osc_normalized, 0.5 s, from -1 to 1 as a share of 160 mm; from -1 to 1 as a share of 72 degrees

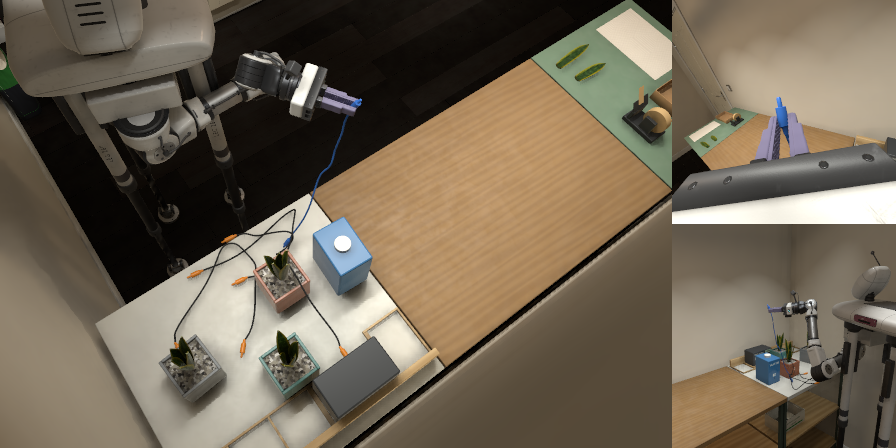R 452 448 515, 56 82 -12, 83 -56 0, 13. Base. Camera 1112 162 1465, -39 16 -91, 31 95 4

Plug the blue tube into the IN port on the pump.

[0.000, 0.000, 0.000, 0.000, 0.000, 0.000, 1.00, 0.000, 0.000, 0.000]
